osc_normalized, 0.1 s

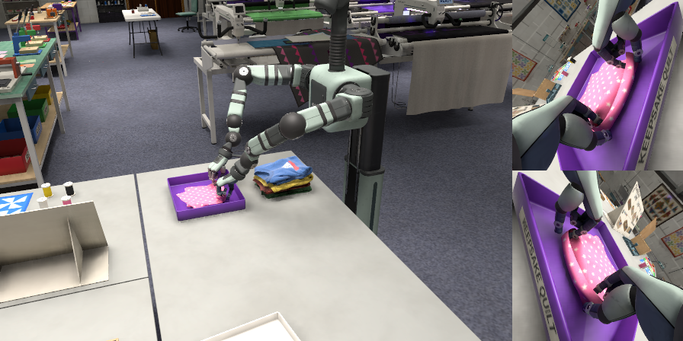R 553 -87 26, 6 0 -100, 91 41 5, 6, tips 13 26 105, 13 53 106, 5 36 61, -8 33 54. L 552 47 25, 5 0 -100, -91 40 -5, 2, tips 13 -28 105, 13 -51 106, 6 -36 61, -8 -33 54. Base. Camera 882 1571 893, -26 -86 -44, -95 30 -3

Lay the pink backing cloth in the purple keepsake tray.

[-0.002, 0.003, 0.011, 0.000, 0.021, -0.001, 0.75, -0.001, -0.025, 0.002, -0.008, 0.018, 0.001, 0.000, 0.000, 0.000, 0.000, 0.000, 0.000, -0.003, 0.000, 0.010, 0.003, 0.018, -0.001, 0.83, 0.000, 0.019, 0.002, -0.001, -0.020, 0.001, 0.000, 0.000, 0.000, 0.000, 0.000, 0.000, 0.000, 0.000, 0.000]
